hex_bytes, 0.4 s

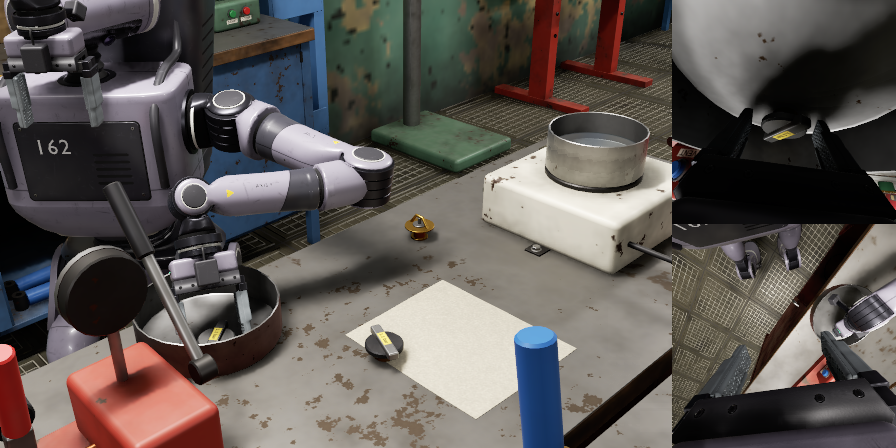R -412 387 1081, 0 100 0, 100 0 -7, 94. L -202 687 944, 16 84 -52, 95 2 32, 80. Camera 713, -2 47 88, 100 4 0

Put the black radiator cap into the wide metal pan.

8008008008008008000007257FE6B4800800800258
